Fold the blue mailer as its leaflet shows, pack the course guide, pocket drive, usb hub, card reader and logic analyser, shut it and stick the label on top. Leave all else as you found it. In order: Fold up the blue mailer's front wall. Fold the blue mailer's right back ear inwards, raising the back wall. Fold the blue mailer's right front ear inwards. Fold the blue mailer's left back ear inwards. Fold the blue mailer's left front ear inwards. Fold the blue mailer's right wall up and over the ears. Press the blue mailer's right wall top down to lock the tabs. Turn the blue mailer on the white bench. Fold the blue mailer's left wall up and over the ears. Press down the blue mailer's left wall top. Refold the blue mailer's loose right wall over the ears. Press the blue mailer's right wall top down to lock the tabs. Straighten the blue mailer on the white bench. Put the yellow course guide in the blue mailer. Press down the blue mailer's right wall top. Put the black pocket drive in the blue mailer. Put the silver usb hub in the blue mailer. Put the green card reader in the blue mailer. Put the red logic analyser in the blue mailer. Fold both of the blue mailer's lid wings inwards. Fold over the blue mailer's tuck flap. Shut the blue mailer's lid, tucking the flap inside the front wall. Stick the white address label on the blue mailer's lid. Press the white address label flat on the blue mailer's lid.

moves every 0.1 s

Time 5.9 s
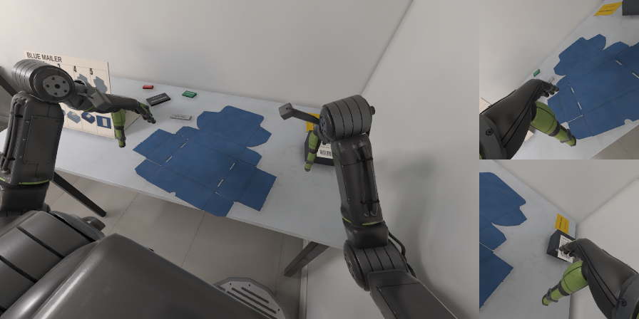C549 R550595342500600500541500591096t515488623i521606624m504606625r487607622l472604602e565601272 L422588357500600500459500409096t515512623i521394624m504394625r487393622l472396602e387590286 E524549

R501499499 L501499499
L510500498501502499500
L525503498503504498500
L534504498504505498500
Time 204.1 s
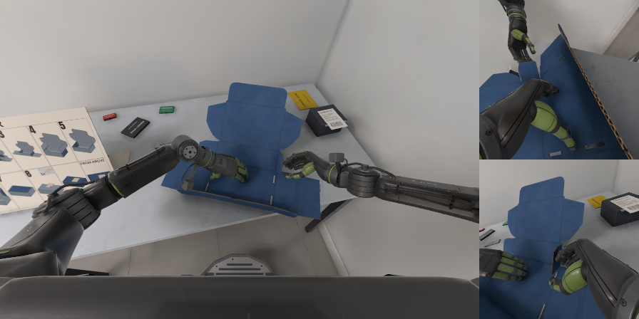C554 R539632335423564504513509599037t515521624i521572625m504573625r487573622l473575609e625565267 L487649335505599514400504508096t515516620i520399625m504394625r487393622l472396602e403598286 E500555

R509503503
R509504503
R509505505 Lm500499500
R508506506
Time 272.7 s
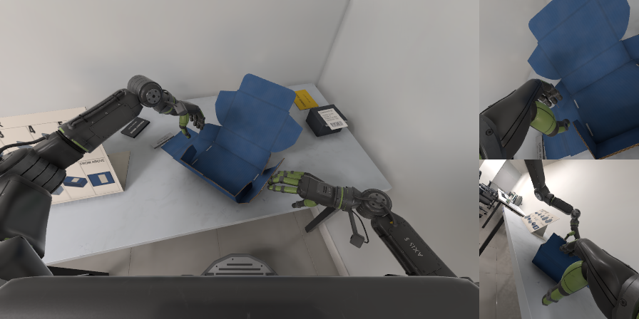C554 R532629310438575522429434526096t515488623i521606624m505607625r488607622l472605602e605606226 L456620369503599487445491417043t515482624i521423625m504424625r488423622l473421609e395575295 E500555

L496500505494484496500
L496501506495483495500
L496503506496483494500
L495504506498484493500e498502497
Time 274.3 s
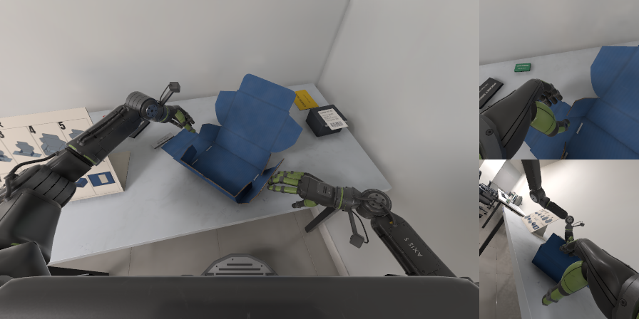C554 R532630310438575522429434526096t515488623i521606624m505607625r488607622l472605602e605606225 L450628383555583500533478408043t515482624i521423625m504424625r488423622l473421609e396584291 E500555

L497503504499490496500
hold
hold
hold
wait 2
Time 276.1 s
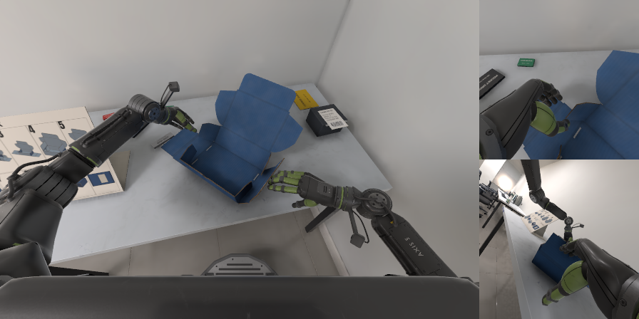C554 R532629310438575522429434526096t515488623i521606624m505607625r488607622l472605602e605606226 L451630384558581504540476412043t515482624i521423625m504424625r488423622l473421609e397585291 E500555

L515518497
L515516498
L514516498
L513516497
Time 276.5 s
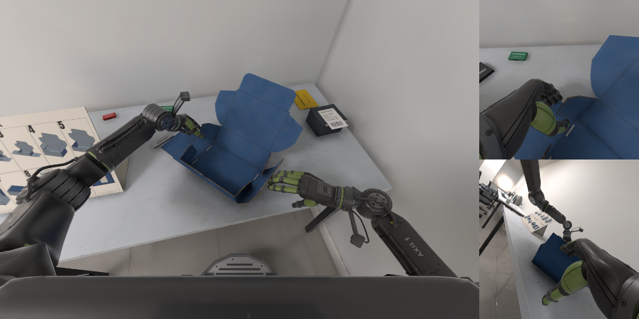C554 R531629310438575522429434526096t515488623i521606624m505607625r488607622l472605602e605606226 L458638383558581504540476412043t515482624i521423625m504424625r488423622l473421609e401589292 E500555

L508510498
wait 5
L499499499
hold
hold
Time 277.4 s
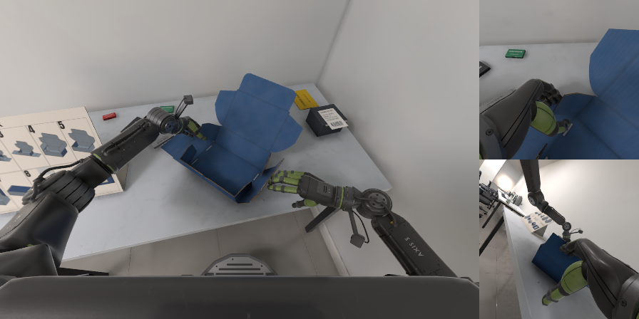C554 R532629310438575522429434526096t515488623i521606624m505607625r488607622l472605602e605606226 L459640383558581504540476412043t515482624i521423625m504424625r488423622l473421609e402590292 E500555

hold
Lt500496500i500505500m500504500r500505500l500506500
hold
Lt500496500i500505500m500504500r500505500l500506500
Lt500496500i500505500m500504500r500505500l500505500
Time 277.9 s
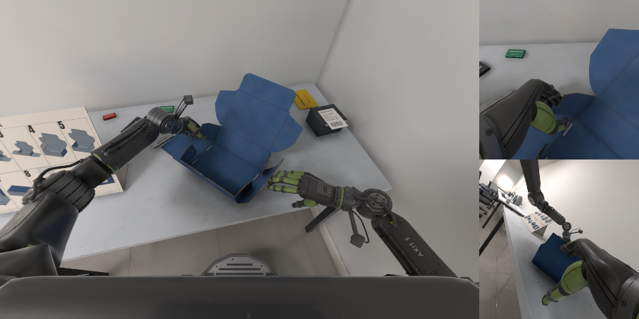C554 R532629310438575522429434526096t515488623i521606624m505607625r488607622l472605602e605606226 L459640383558581504540476412034t515478624i521429625m504428625r488429622l473427609e402590292 E500555

Li500505500m500504500r500505500l500505500
Lt500497500i500505500m500504500r500505500l500505500
Lt500496500i500505500m500504500r500505500l500505500
Lt500496500i500505500m500504500r500505500l500505500
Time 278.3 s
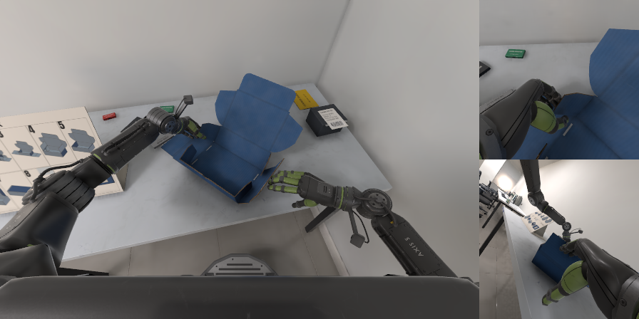C554 R532629310438575522429434526096t515488623i521606624m505607625r488607622l472605602e605606226 L459640383558581504540476412024t515474624i521435625m504434625r488435622l473434609e402590292 E500555

Lt500496500i500505500m500504500r500505500l500505500
Lt500496500i500505500m500504500r500505500l500505500
Lt500496500i500505500m500504500r500505500l500505500
Lt500496500i500505500m500504500r500505500l500505500
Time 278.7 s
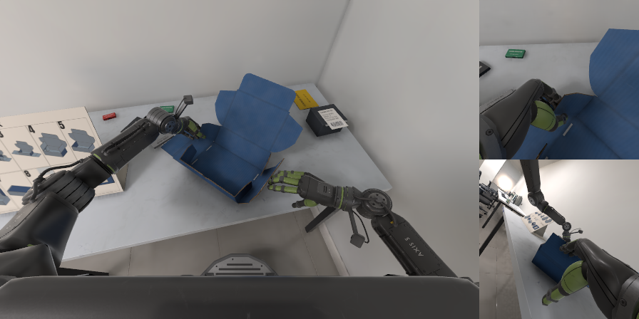C554 R532629310438575522429434526096t515488623i521606624m505607625r488607622l472605602e605606226 L459640383558581504540476412014t516469624i521442625m504439625r488442622l473440609e402590292 E500555

Lt499496500i500505500m500504500r500505500l500505500
Lt499496500i500505500m500504500r500505500l500505500
Lt500495500i500506500m500504500r500505500l500504500
Lt500495500m500505500
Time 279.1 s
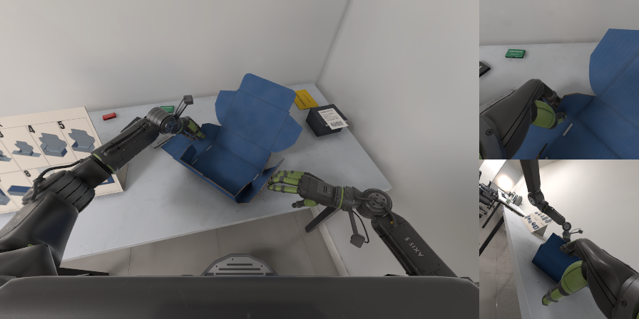C554 R532629310438575522429434526096t515488623i521606624m505607625r488607622l472605602e605606226 L459640383558581504540476412003t515464624i521447626m504444625r488448622l473446609e402590292 E500555

Lt500495500m500505500
Lt500500499m500505500
Lt501491497i499508497m500501499r500504500l500504500
Lt503476490i498516493m500503497
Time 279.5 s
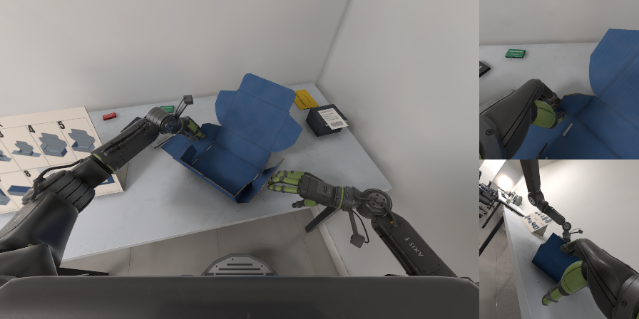C554 R532629310438575522429434526096t515488623i521606624m505607625r488607622l472605602e605606226 L459640383558581504540476412000t515463624i520449626m504448624r488451622l472449609e402590292 E500555

Lt505462480i498523489m501507495
Lt506461478i500525487
Lt506463479i501527487m501508496
Lt505465480m500509495
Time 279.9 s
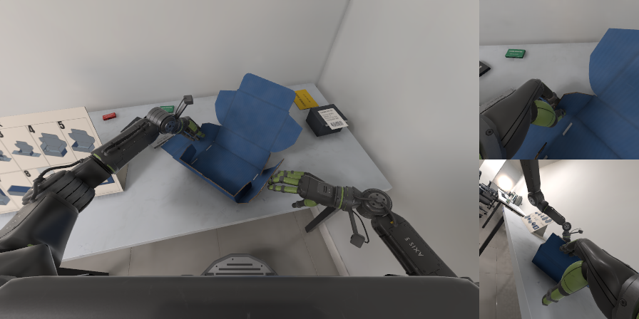C554 R532629310438575522429434526096t515488623i521606624m505607625r488607622l472605602e605606226 L459640383558581504540476412000t516460623i521448626m505448624r488453622l473451609e402590292 E500555

L499499498501500501500
L499500495502499504500t504464479
L499501492503498506500
L499502491503497507500
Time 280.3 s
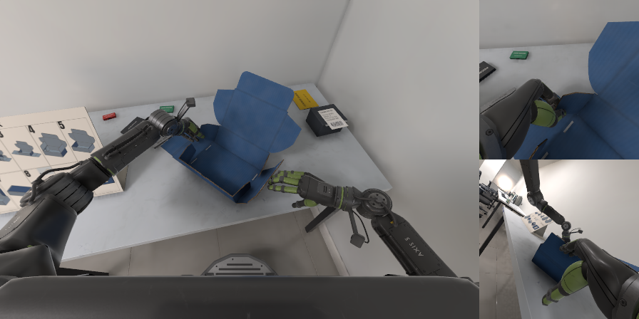C554 R531629310438575522429434526096t515488623i521606624m505607625r488607622l472605602e605606226 L458640381553584508543481412000t516460624i521448626m504448624r488453622l473451609e401591291 E500555

L499503490503497507500
L499504490502498507500
L499506490502498507500
L499508491502498507500
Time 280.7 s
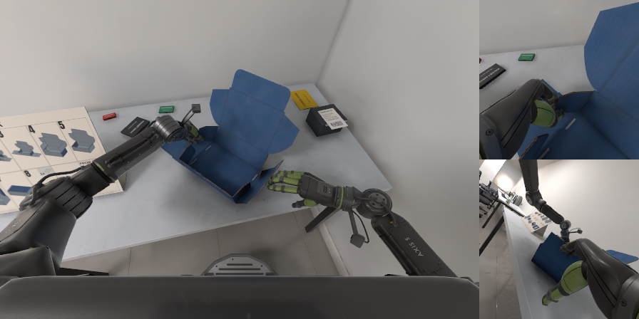C554 R531629310438575522429434526096t515488623i521606624m505607625r488607622l472605602e605606226 L458641378545588514548489413000t516460624i521449626m504448624r488453622l473451609e401592289 E500555

L499509491502498507500
L500509491502498507500
L500510491502498507500e503503499
L501510492502498507500
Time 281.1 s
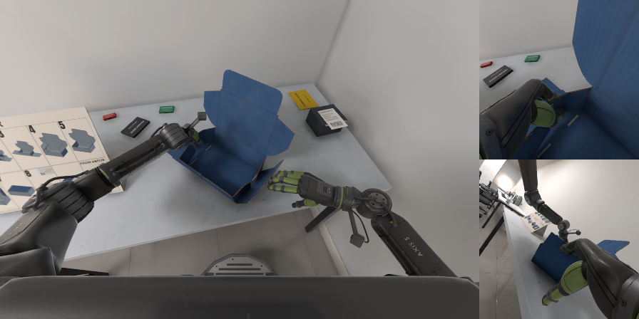C554 R532629310438575522429434526096t515488623i521606624m505607625r488607622l472605602e605606226 L457644376536591520552497415000t516460623i521449626m504448625r488453622l473451609e401594288 E500555

L501510493501498506500
L500510493
L500508495t503465480m501511494
L500507496
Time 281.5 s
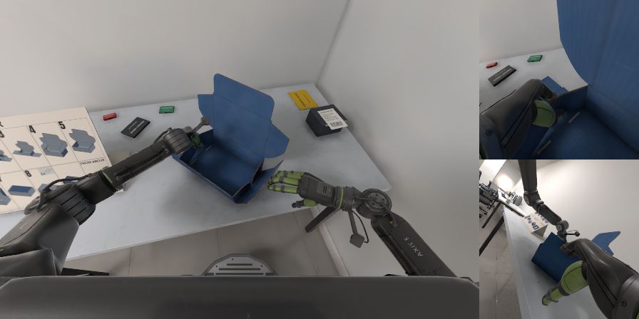C554 R531629310438575522429434526096t515488623i521606624m505607625r488607622l472605602e605606226 L457646375533592522554501416000t516460623i522449626m505447625r488453622l473451609e402595287 E500555

hold
L501506497
hold
hold
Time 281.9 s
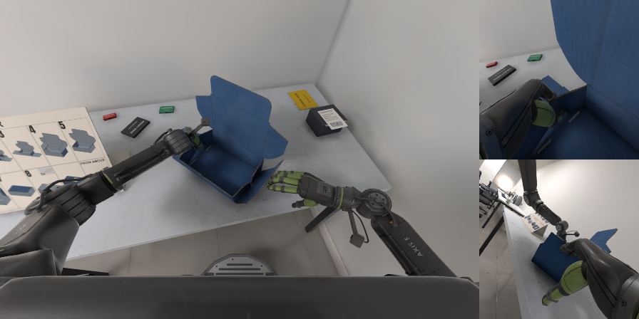C554 R532629310438575522429434526096t515488623i521606624m505607625r488607622l472605602e605606226 L457646375533592522554501416000t516460623i522449626m506447625r488453622l473451609e402596287 E500555

hold
Rt502513501
Rt503521503
Rt505537502
Rt504532500
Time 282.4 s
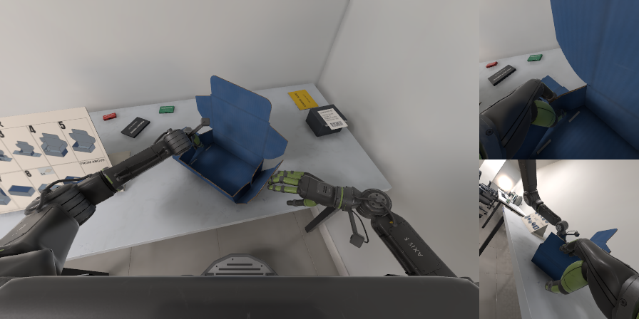C554 R532629310438575522429434526074t519518627i521606624m505607625r488607622l472605602e605606226 L457646375533592521554501416000t516460623i522449626m506447625r488453622l473451609e402596287 E500555

Rt503527499
hold
Lt502465481i497526487m499512493
hold
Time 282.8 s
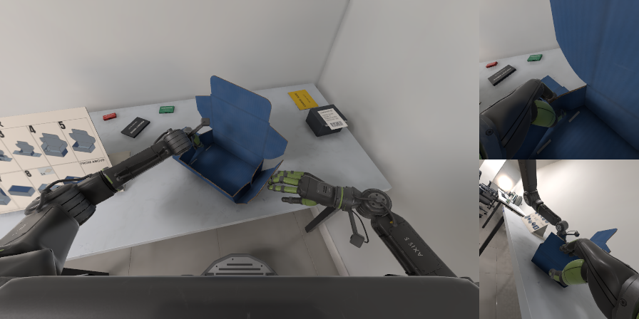C554 R532629310438575522429434526054t521537625i521606624m505607625r488607622l472605602e605606226 L457646375533592521554501416000t516460624i521449626m503448625r488453622l473451609e402596287 E500555

hold
hold
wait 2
R500499499
R500498498
